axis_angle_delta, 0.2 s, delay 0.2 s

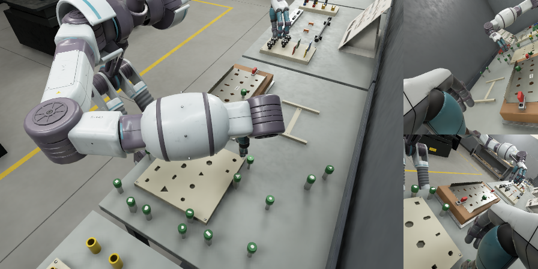R 713 -185 974, 0 2 -100, -50 87 2, 35, tips 22 30 153, 34 86 155, 9 86 154. L 523 485 1029, 29 -29 -91, -64 65 -41, 50, tips 21 -23 154, 30 -93 154, 6 -93 154. Base. Camera 925 -699 1567, -41 57 -71, 82 58 0

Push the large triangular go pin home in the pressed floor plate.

right position: 3.3 -6.0 -3.1; rotation: -0.13 0.01 0.99 7.1; gripper: 3.5; thumb: 0.0 -0.1 0.0; index: 0.0 0.0 0.0; middle: 0.0 0.0 0.0
left position: 0.0 0.0 0.0; gripper: 4.9; thumb: 0.0 0.0 0.0
base: 0.0 0.0 0.0
